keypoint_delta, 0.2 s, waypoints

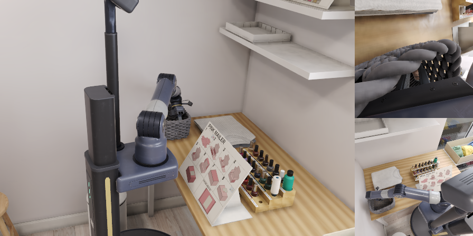R 61 983 1896, 19 79 -59, 25 -62 -75, 23. Base. Camera 1034, 2 44 90, 100 -4 0

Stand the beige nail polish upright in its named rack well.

R502504496 B500500500
